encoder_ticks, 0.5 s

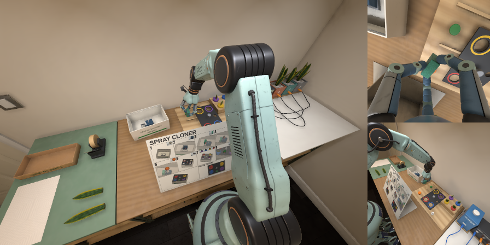R joints 6 37 85 14 54 84, 575 -15 144, 3 18 -98, -15 -97 -19, 32, tips 0 -13 143, 27 10 146, -27 11 146. Torso joints 322. Base. Head -18 50. Camera 41 186 709, 61 -20 -77, -31 -95 0
2118,2475,3017,2206,2658,3007,32,0,-13,143,27,10,146,-27,11,146,322,0,0,2048,1842,2617

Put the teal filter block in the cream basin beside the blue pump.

1957,2538,2873,2163,2726,3125,17,0,-8,141,7,5,139,-7,6,139,322,0,0,2048,1844,2617
